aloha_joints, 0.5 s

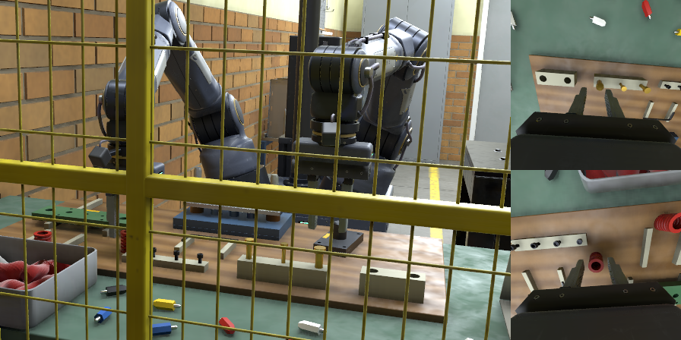R joints -8 51 -4 66 -19 67 13, 602 -175 47, 0 0 -100, 1 -100 0, 44. L joints -6 56 6 44 -24 84 13, 645 169 115, 0 0 -100, 0 -100 0, 34. Torso joints 480. Base. Camera 1566 296 376, -95 -25 -20, -26 96 4
[-0.107, 0.972, 0.097, 0.770, -0.424, 1.465, 0.223, 0.31, -0.138, 0.886, -0.066, 1.144, -0.325, 1.165, 0.227, 0.40, 0.480, 0.000, 0.000, 0.000]

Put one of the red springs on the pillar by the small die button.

[-0.107, 0.972, 0.097, 0.770, -0.424, 1.465, 0.223, 0.31, -0.138, 0.886, -0.066, 1.142, -0.325, 1.168, 0.226, 0.01, 0.480, 0.000, 0.000, 0.000]
